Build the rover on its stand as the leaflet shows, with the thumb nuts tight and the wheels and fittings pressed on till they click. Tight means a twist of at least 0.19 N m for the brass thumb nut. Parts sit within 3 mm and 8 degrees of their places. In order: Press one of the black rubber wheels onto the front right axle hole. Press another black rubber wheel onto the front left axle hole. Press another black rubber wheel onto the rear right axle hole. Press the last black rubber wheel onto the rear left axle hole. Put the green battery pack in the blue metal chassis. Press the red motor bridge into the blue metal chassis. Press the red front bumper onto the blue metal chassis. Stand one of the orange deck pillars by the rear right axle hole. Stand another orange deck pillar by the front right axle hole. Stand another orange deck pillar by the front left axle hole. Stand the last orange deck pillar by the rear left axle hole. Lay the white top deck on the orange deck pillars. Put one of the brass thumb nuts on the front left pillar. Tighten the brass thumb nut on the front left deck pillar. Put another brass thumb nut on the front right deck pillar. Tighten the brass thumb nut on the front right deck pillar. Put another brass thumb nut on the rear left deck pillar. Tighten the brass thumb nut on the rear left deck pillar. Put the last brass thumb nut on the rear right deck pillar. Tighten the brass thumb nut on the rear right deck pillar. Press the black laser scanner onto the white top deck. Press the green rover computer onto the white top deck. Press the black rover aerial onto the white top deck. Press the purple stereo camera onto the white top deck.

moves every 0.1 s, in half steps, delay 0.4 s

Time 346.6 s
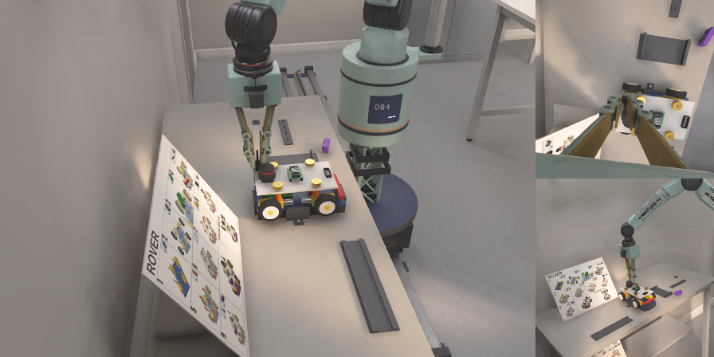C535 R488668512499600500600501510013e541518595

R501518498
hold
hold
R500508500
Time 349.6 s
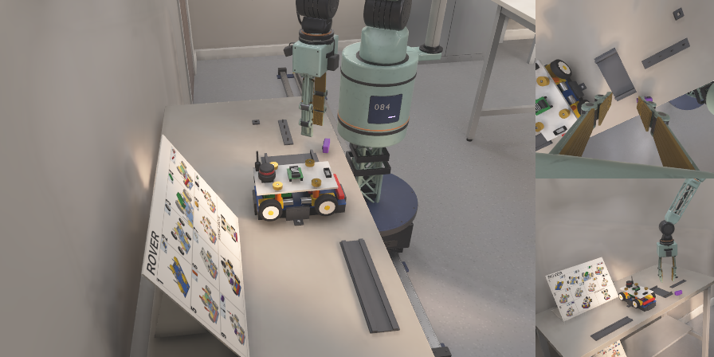C535 R529670559499600498545503589066e563491621

R504532506
hold
hold
hold
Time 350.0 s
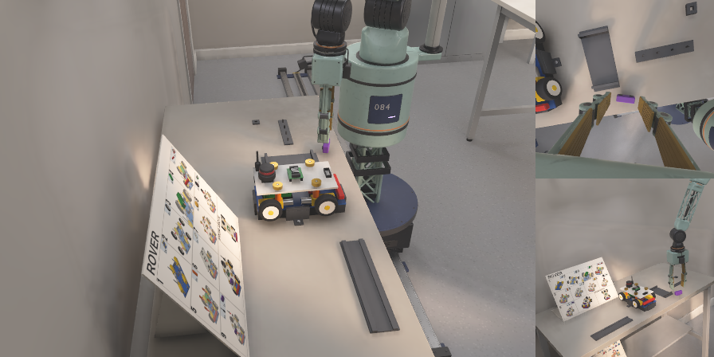C535 R538682570499600498522502597069e564492619

hold
hold
R503516497500498500500
R506530496
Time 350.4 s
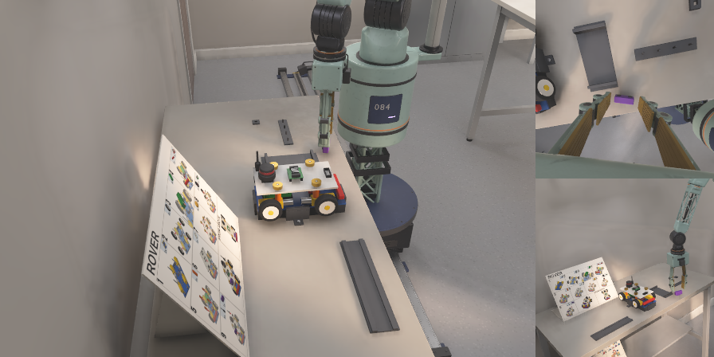C535 R538685570500600499522501597069e562494616

R503536497
R500530500
R500518500
hold
hold
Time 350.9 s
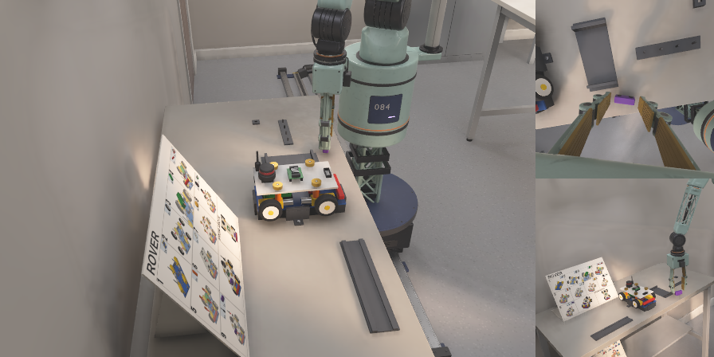C535 R539688570500600499522501598069e561496613

R500498500500500500470
hold
R500500500
hold
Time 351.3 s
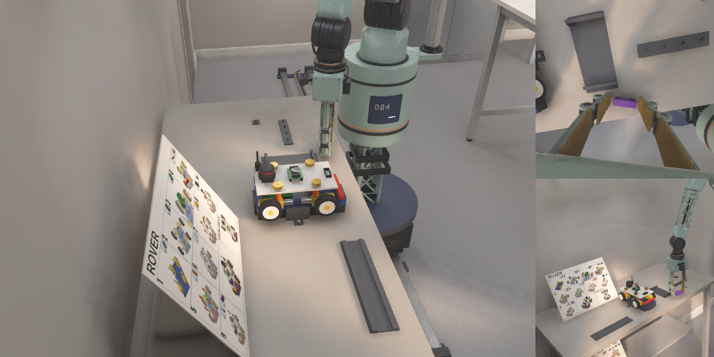C535 R539693570500600499522501598069e560499609

hold
hold
hold
hold
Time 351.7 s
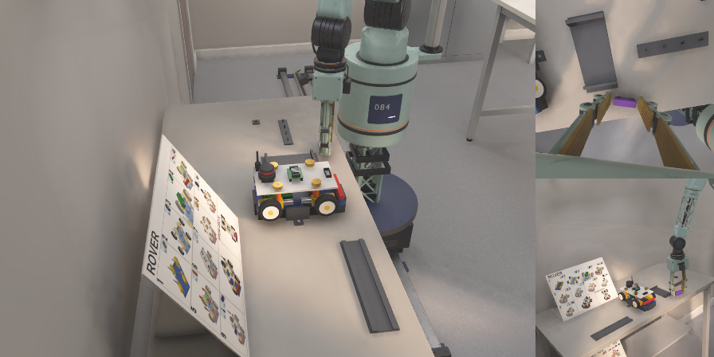C535 R539692570500600499522501598063e560499609

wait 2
R500478500
R500462500
R499468502
R498490499
hold
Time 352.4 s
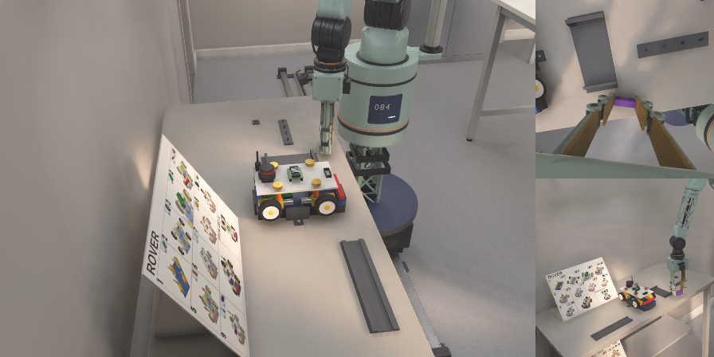C535 R539692570500600499522501598050e560499609

hold
R500496489500484500500
R499490478500466500500
R499484468500448500500
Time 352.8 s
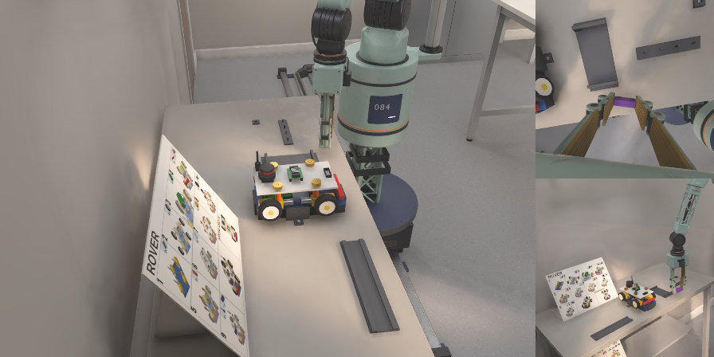C535 R539687570500600499522501598050e562495614

R498482459500438500500
R498480454498432499500
R496480454498430499500
R495478456498430499500
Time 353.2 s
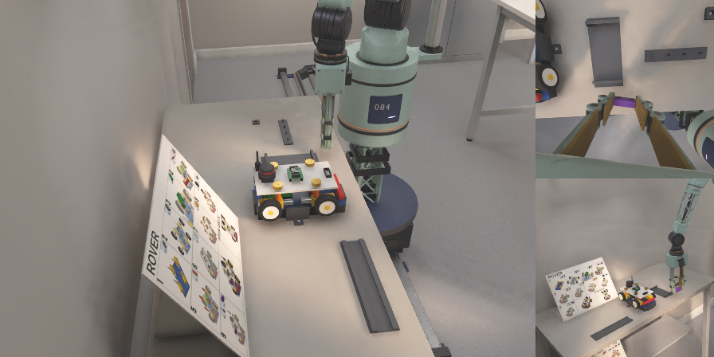C535 R539685567500600499505501600050e562495614

R496478454498430499500
R496478454497428501500
R496478454497428501500
R494478453497428501500
